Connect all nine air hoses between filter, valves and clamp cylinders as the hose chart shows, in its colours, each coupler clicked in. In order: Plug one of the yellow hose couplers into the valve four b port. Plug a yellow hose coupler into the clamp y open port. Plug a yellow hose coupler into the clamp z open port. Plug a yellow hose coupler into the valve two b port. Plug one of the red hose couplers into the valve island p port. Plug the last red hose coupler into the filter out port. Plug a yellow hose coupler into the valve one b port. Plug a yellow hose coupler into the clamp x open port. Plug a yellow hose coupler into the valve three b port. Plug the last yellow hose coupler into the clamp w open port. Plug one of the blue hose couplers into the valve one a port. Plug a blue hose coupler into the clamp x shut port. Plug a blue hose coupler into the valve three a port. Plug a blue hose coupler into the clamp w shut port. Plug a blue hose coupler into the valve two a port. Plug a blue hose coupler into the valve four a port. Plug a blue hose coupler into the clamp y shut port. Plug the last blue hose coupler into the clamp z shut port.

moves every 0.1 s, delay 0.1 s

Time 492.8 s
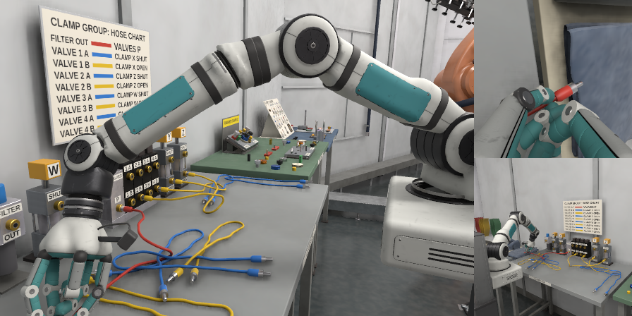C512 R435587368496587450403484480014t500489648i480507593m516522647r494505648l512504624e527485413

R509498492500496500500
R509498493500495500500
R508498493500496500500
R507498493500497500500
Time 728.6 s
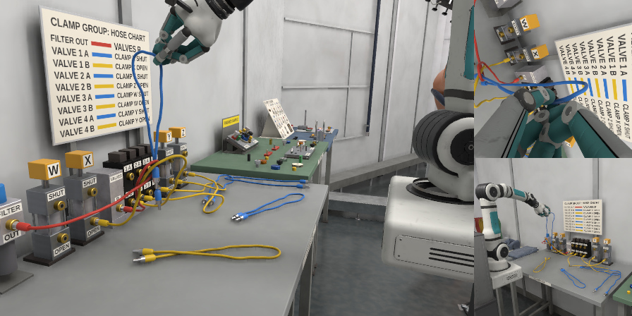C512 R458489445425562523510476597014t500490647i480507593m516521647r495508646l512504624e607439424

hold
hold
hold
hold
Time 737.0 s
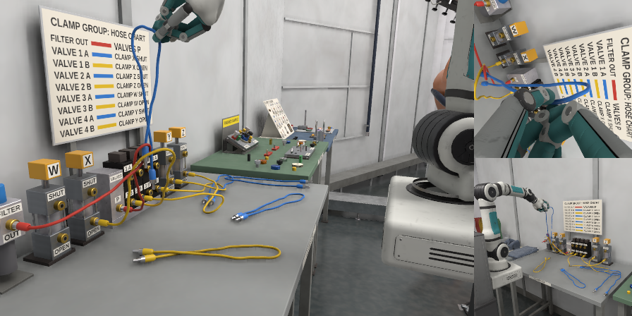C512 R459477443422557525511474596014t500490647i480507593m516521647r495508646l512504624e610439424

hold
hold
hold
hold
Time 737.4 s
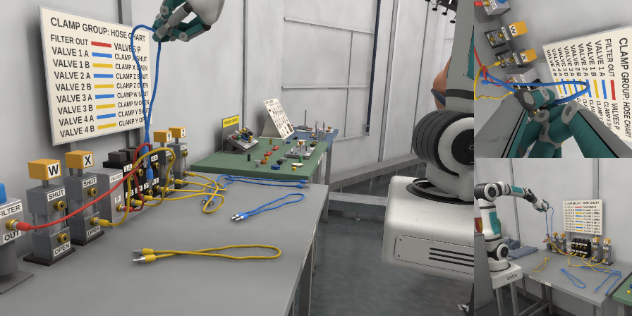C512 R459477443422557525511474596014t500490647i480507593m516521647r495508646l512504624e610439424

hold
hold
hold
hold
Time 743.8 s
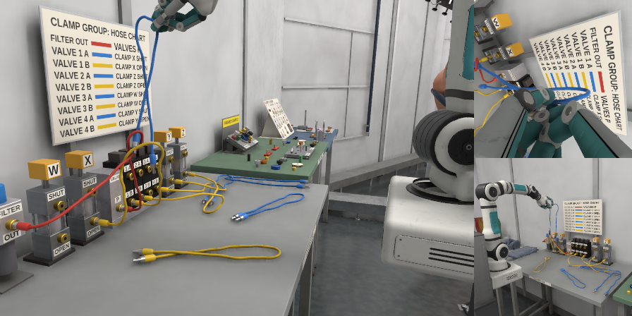C512 R456471453422556527515475596014t500490648i480507593m516521647r494508646l512504624e607439424

hold
hold
hold
hold
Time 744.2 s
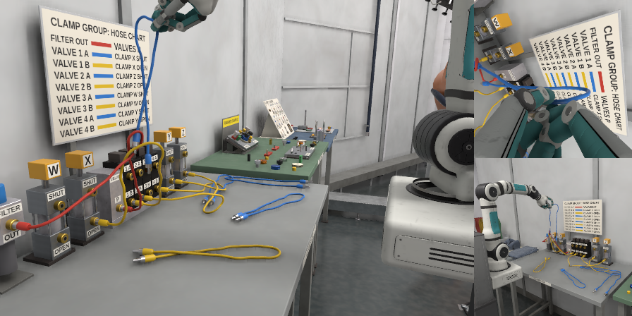C512 R456471453422556527515475596014t500490648i480507593m516521647r494508646l512504624e607439424

hold
hold
hold
hold
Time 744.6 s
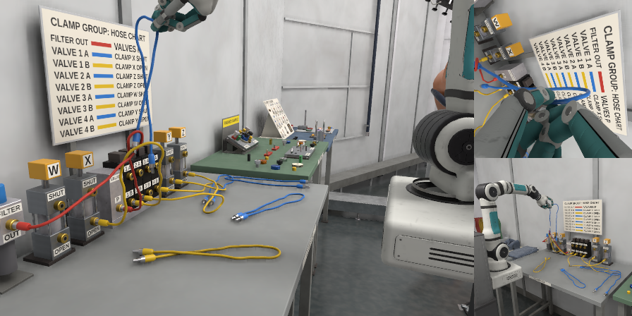C512 R456471453422556527515475596014t500490648i480507593m516521647r494508646l512504624e607439424

hold
hold
hold
hold
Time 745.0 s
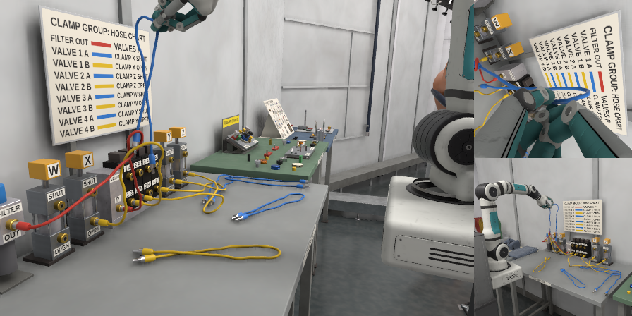C512 R456471453422556527515475596014t500490648i480507593m516521647r494508646l512504624e607439424

hold
hold
hold
hold
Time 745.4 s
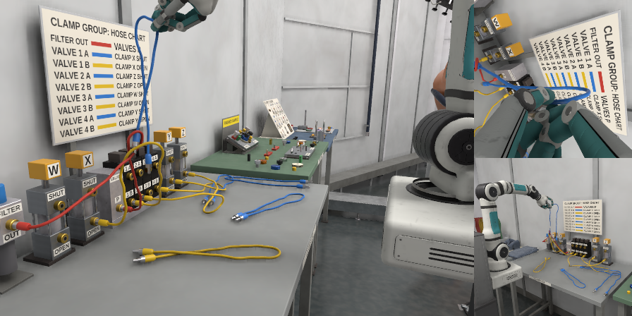C512 R456471453422556527515475596014t500490648i480507593m516521647r494508646l512504624e607439424

hold
R503499504
R505500507
R507501510500501500500
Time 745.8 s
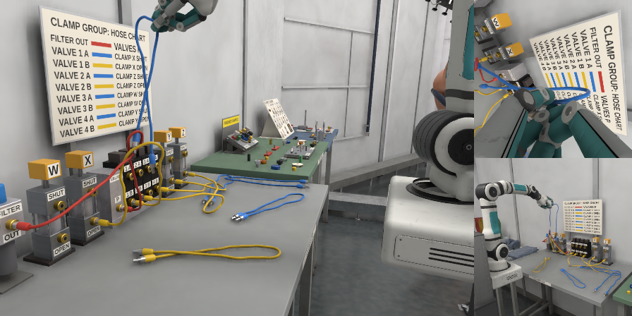C512 R457471454422556527515475596014t500490648i480507593m516521647r494508646l512504624e607439424

R508501512500502499500
R508502513500503499500
R508502513
R508502513500502500500
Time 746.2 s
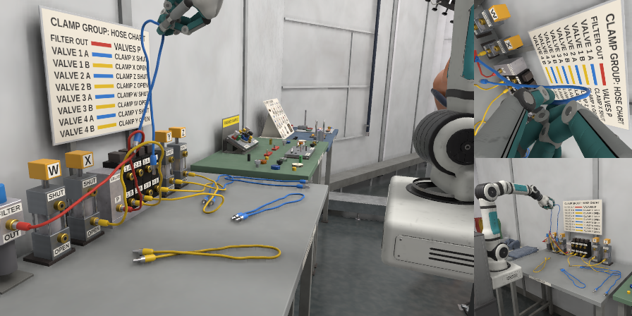C512 R459473459423557529518475595014t500490648i480507593m516521647r494508646l512504624e608439423

R508503513500502500500
R507504513500502499500
R507504514500503499500
R506505513
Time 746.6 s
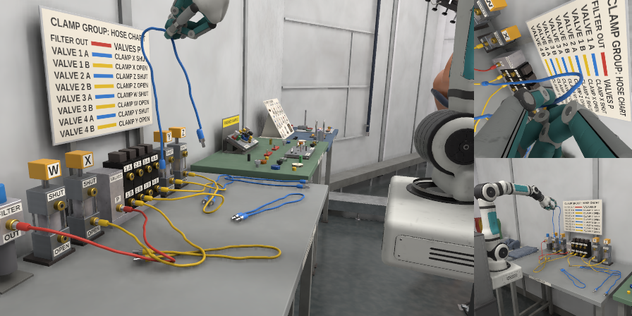C512 R462474464424557532520474595014t500490647i480507593m516521647r495508646l512504624e609439423

R506506512499502499500
R507506512499502499500
R507507512500502499500
R506506512500502499500
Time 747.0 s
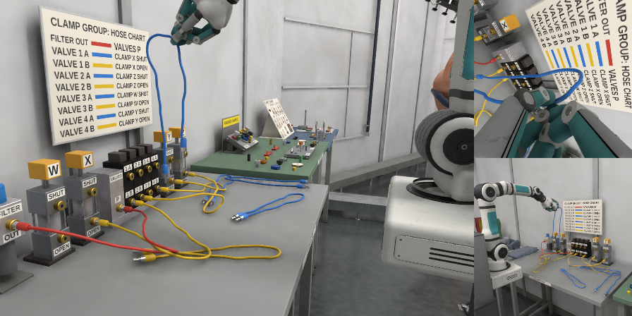C512 R464477469426558533523475594014t500491647i480507593m516521647r495508646l512504624e609439423

R506506512499503499500
R507507512
R507506511500502500500
R505504509500502500500
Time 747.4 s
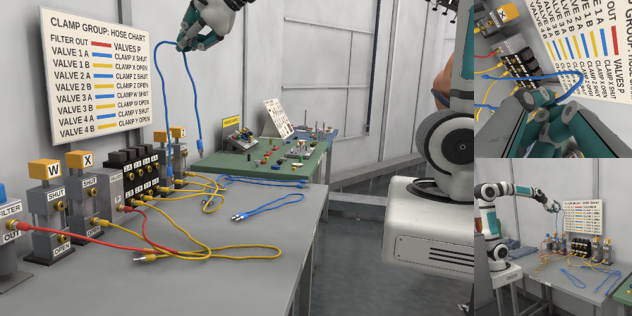C512 R467481474428560535525475594014t500491647i480507593m516521647r495508646l512504624e609439422

R503503507500501499500
R502502504
hold
hold
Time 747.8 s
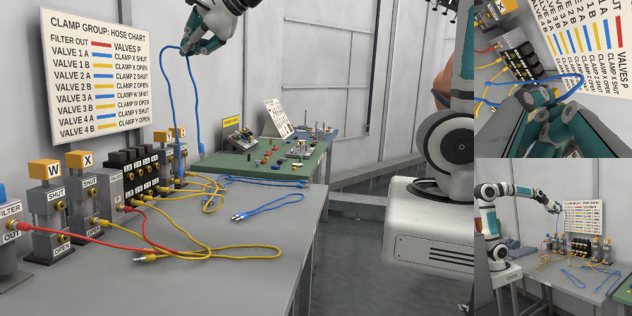C512 R468482477429560536527475593014t500491647i480507593m516521647r495508646l512504624e609439423

hold
hold
hold
hold
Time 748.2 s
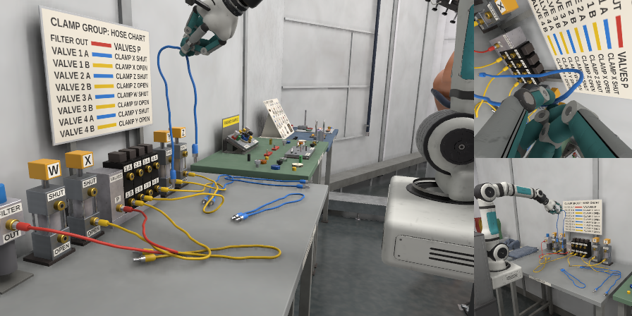C512 R468482477429560536527475593014t500491647i480507593m516521647r495508646l512504624e609439423

hold
hold
hold
hold
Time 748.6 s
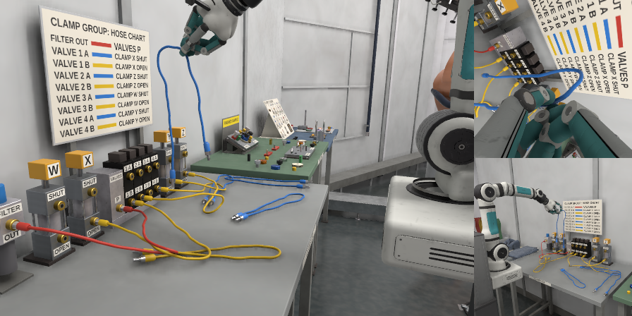C512 R468482477429560536527475593014t500491647i480507593m516521647r495508646l512504624e609439423

hold
R502499501
hold
hold
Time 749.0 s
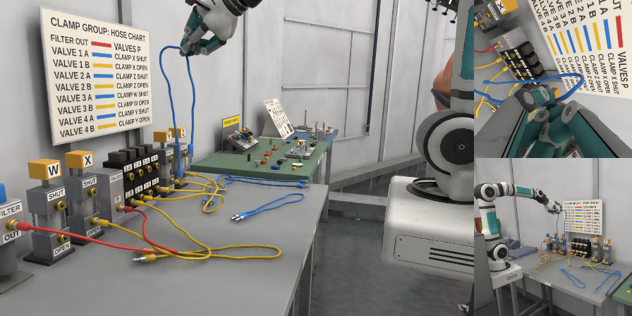C512 R468482477429560536527475593014t500491647i480507593m516521647r495508646l512504624e609439422

hold
hold
hold
hold
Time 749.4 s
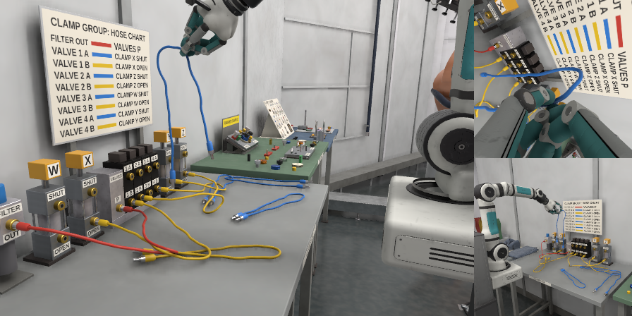C512 R468482477429560536527475593014t500491647i480507593m516521647r495508646l512504624e609439422

hold
hold
hold
hold
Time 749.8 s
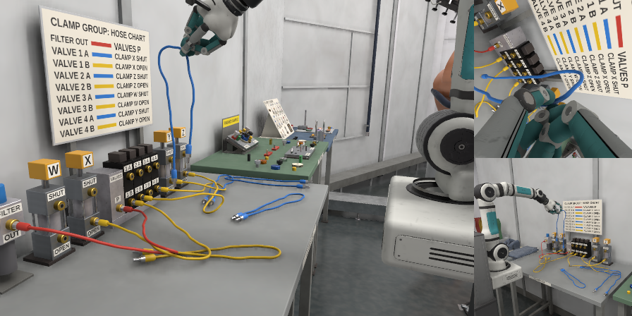C512 R468482477429560536527475593014t500491647i480507593m516521647r495508646l512504624e609439422

hold
hold
hold
hold
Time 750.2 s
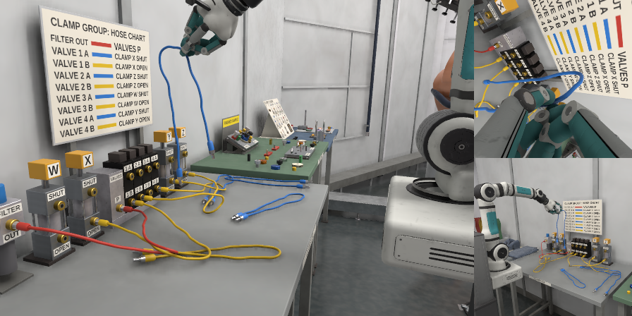C512 R468482477429560536527475593014t500491647i480507593m516521647r495508646l512504624e609439422

hold
hold
hold
hold
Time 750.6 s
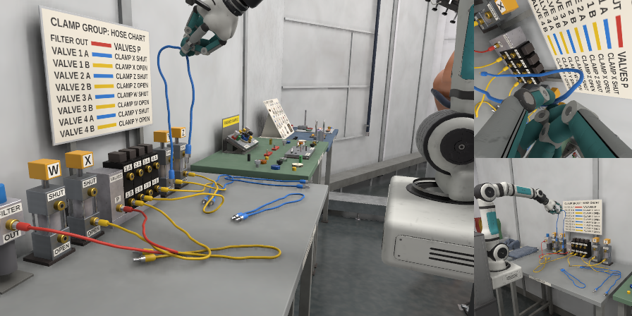C512 R468482477429560536527475593014t500491647i480507593m516521647r495508646l512504624e609439422

hold
hold
hold
hold
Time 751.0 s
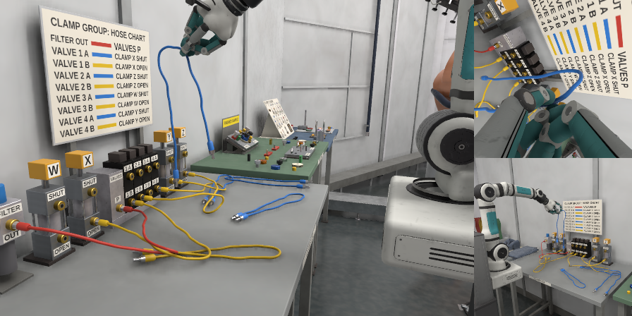C512 R468482477429560536527475593014t500491647i480507593m516521647r495508646l512504624e609439422

hold
hold
hold
hold
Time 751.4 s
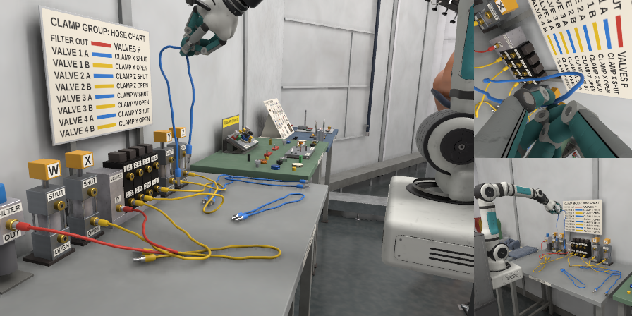C512 R468482477429560536527475593014t500491647i480507593m516521647r495508646l512504624e609439422

hold
hold
hold
hold
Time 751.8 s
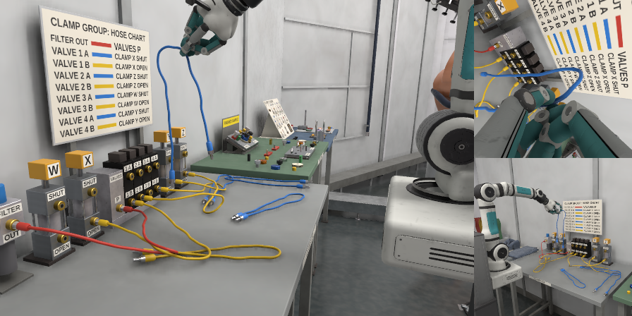C512 R468482477429560536527475593014t500491647i480507593m516521647r495508646l512504624e609439422

hold
hold
hold
hold
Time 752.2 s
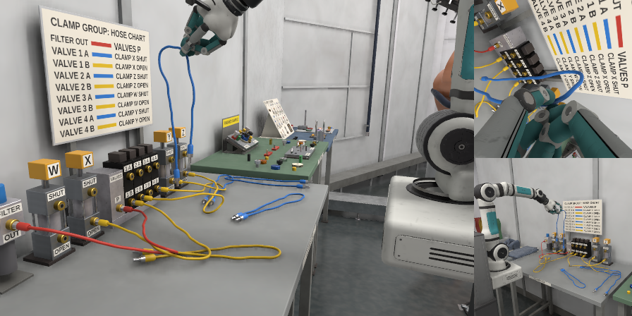C512 R468482477429560536527475593014t500491647i480507593m516521647r495508646l512504624e609439422

hold
hold
hold
hold
